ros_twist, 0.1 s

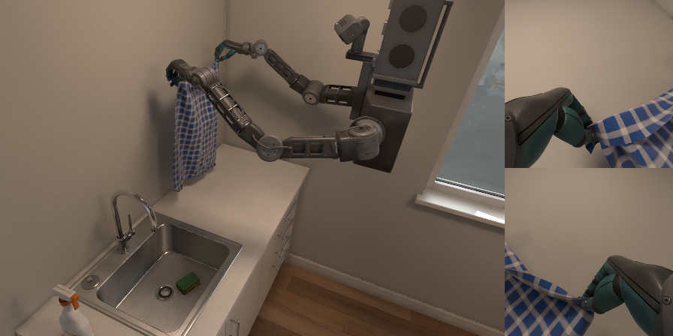R 832 -144 1575, 66 27 -71, 66 26 71, 0, tips 13 37 126, 18 51 126, 4 50 125, -12 47 122. L 833 224 1579, 67 -25 -70, -66 24 -71, 0, tips 14 -37 125, 19 -51 125, 4 -49 127, -13 -47 122. Base. Camera 16 1363 2060, 30 -78 -55, -91 -40 6

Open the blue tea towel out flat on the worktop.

right_twist: {linear: {x: 0.006, y: 0.000, z: 0.010}, angular: {x: 0.00, y: 0.00, z: 0.00}}
right_gripper: {position: 0.000}
right_thumb: {thumb_x: 0.000, thumb_y: 0.000, thumb_z: 0.000}
right_index: {index_x: 0.000, index_y: 0.000, index_z: 0.000}
right_middle: {middle_x: 0.000, middle_y: 0.000, middle_z: 0.000}
right_ring: {ring_x: 0.000, ring_y: 0.000, ring_z: 0.000}
left_twist: {linear: {x: 0.007, y: 0.005, z: 0.008}, angular: {x: 0.00, y: 0.00, z: 0.00}}
left_gripper: {position: 0.000}
left_thumb: {thumb_x: 0.000, thumb_y: 0.000, thumb_z: 0.000}
left_index: {index_x: 0.000, index_y: 0.000, index_z: 0.000}
left_middle: {middle_x: 0.000, middle_y: 0.000, middle_z: 0.000}
left_ring: {ring_x: 0.000, ring_y: 0.000, ring_z: 0.000}
cmd_vel: {linear: {x: 0.000, y: 0.000}, angular: {z: 0.00}}
